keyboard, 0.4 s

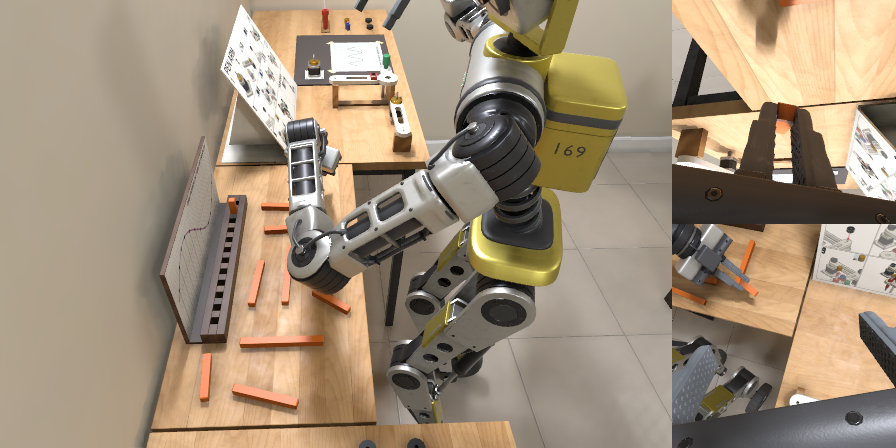R 85 392 1082, -51 82 -27, -47 -1 88, 110. L -36 681 901, 12 81 57, -92 -12 37, 13. Base. Camera 769, 0 69 72, 100 0 0

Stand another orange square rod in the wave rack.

L> a22 r17 s21 k8 e8 j10 x13
